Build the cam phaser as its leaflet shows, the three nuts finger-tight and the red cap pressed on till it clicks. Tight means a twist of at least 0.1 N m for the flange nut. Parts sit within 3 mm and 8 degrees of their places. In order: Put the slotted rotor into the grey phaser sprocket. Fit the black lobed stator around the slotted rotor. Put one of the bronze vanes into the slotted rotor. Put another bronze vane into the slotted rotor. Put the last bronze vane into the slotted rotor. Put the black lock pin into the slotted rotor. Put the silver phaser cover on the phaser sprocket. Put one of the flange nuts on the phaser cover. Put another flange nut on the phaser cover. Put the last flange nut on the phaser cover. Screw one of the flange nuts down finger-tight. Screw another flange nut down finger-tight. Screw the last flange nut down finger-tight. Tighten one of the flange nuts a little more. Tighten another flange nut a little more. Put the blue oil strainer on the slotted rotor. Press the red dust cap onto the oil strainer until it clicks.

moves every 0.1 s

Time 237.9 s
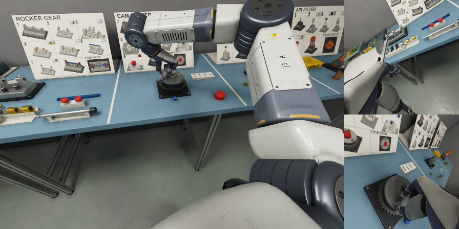C545 R491575381499600500585501553001t514535625i516558625m506545563r490543556l478542551e550518339 L368554253500600500551500414096t515512623i521394624m504394625r487393622l472396602e374549161 E469546

R500500499499557499500e451491495
R500500500499557499500e456499496
R500500500499553500500e461500495
R500500499499534500500
R500500499499513500500e490499498
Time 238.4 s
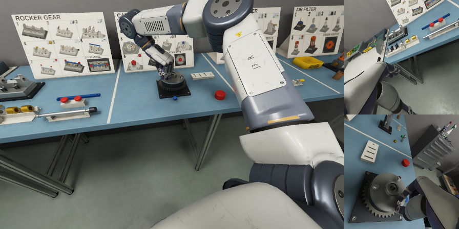C545 R491574380500600500597500475001t514535625i516558625m506545563r490543556l478542551e530516336 L368554253500600500551500414096t515512623i521394624m504394625r487393622l472396602e374549161 E469546

hold
R500500500500500500500
hold
R500500500500499500500t502509497i501492497
R500500500500494500500t501503499i501498499
R500500500500485500500t500498500i500501500
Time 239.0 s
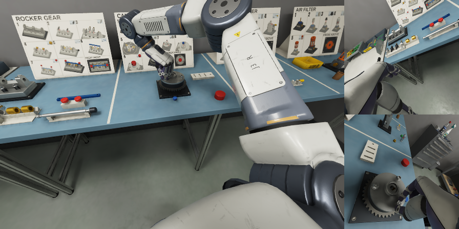C545 R491575380500600500597501477002t514535625i516558625m506545563r490543556l478542551e530516336 L368554253500600500551500414096t515512623i521394624m504394625r487393622l472396602e374549161 E469546

R501500500500469500500t500496500i500503500
R501500500500455500500t499496500i499504500e526483494
R500500500500448500500t500497500
R500500500500447500500e538486494
R500500501500446501500e547497499
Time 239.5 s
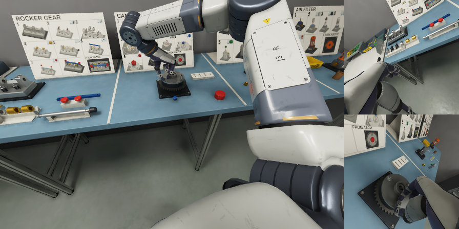C545 R491574381500600500586500551008t514530625i515561625m506545563r490543556l478542551e543508334 L368554253500600500551500414096t515512623i521394624m504394625r487393622l472396602e374549161 E469546

R501500501500446500500i500502500
R501501501500446500500i500502500e556521504
R500500500500447501500
R500500501500447501500m500499503r500498502l500499502
R500499500500447501500i500500501m500498504r500498504l500498504
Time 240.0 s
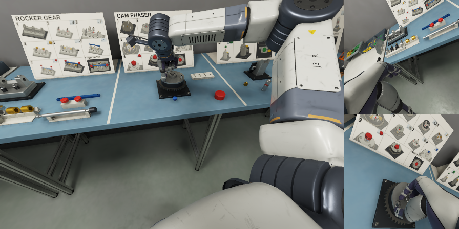C545 R491575381500600499506501600009t515530625i515564625m506545563r490543556l478542551e570517334 L368554253500600500551500414096t515512623i521394624m504394625r487393622l472396602e374549161 E469546

R500500500500448500500m500499507r500497505l501497504e541523493
R501501501500450501500i500499500m500500506r500499506l501499505
R500500501499452501500m500500504r500500503
R501500501499454501500m500500502r500500502l500500503e515519499
R500500502499456501500t501501500m500500502r500500502
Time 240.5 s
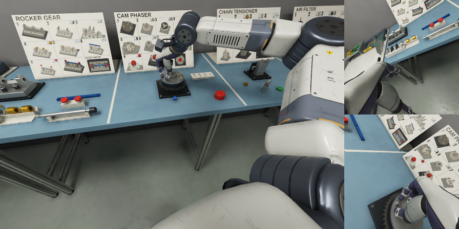C545 R491574380501600500425501567008t515530625i516563625m507543571r490541563l479540557e585528332 L368554253500600500551500414096t515512623i521394624m504394625r487393622l472396602e374549161 E469546

R500500501499456501500m500500502l500500502e498526509
R499501501499454501500t500501500m500500502r500500502e490535514
R501502501500451500500m500500502r500500502l501500501
R500501501500448500500
R499499500500446500500
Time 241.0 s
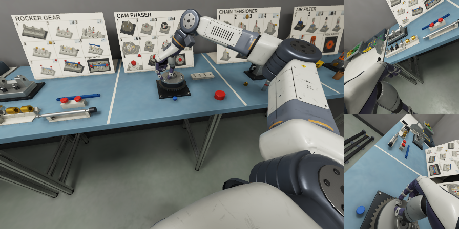C545 R491575381501600500401501488007t515531625i516563625m507543574r490540566l479539559e578540338 L368554253500600500551500414096t515512623i521394624m504394625r487393622l472396602e374549161 E469546

R499500499499445500500
R499501499499446500500t500499500e446497514
R500501500500452500500
R500500500500472499500
R500501500500490499500
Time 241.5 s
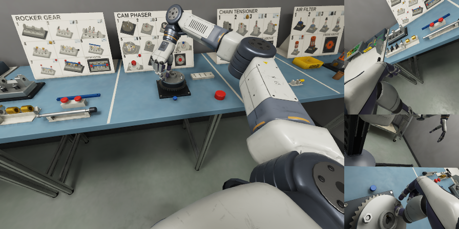C545 R491574380499600500442500419007t515531625i516563625m507543574r490540566l479539559e556540344 L368554253500600500551500414096t515512623i521394624m504394625r487393622l472396602e374549161 E469546

hold
hold
hold
R500500500500501499500t500503500i500498500
R501500500500502499500t500505500i500495500
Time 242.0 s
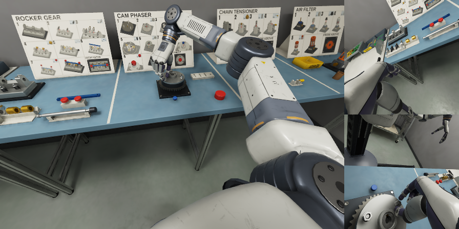C545 R491575380500600500442500418007t515531624i516563625m507543574r490540566l479539559e555540345 L368554253500600500551500414096t515512623i521394624m504394625r487393622l472396602e374549161 E469546

R501500500500505500500t500505500
R500500500500509500500t500501500i500495500
R500500500500518500500t500501500i500498500e521498496
R500500500500527500500t501506498i501495498
R501500501500540500500t502511497i502492497m500500497r500500497l500500498
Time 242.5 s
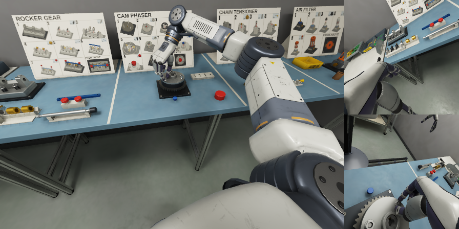C545 R491575381501600500424501435003t514533625i516559626m507543574r490540566l479539559e563540343 L368554253500600500551500414096t515512623i521394624m504394625r487393622l472396602e374549161 E469546

R501500501501550500500t502514496i502489496e547497486
R501499500501554501500m500500497r500500497l501500497
R501499500500553501500t502511496m500500497r500500497
R500499500500551501500m500500497r500500497l501500498e530490484
R500500500501549501500m500500497r500500497l500500498
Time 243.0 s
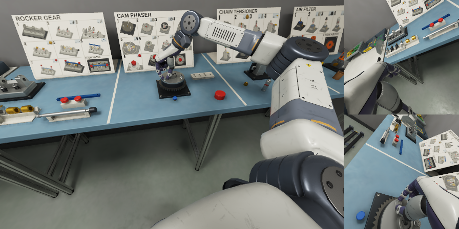C545 R491575381501600499402502521001t514535624i516559625m507543569r490540561l480539556e583537335 L368554253500600500551500414096t515512623i521394624m504394625r487393622l472396602e374549161 E469546

R500500500501547501500t503511497m500500497r500500497l500500498
R500500500500546500500
R500500500500547500500m500500497r500501497l500501498
R500500500500550500500e484481503
R500500500500553500500m500500497l500501498
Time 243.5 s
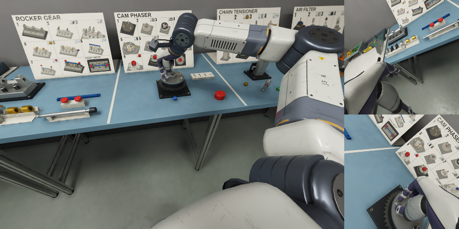C545 R491575381500600499452501588001t514535624i516558625m507544565r490541558l479540553e583530334 L368554253500600500551500414096t515512623i521394624m504394625r487393622l472396602e374549161 E469546

R500500500500554499500
R500500500500555499500m500501498r499501499l500501499e455479510
R500500500500556499500
R500500500499557499500e447485508
R500500500499556499500t503512496m500501500r500502499e447489506
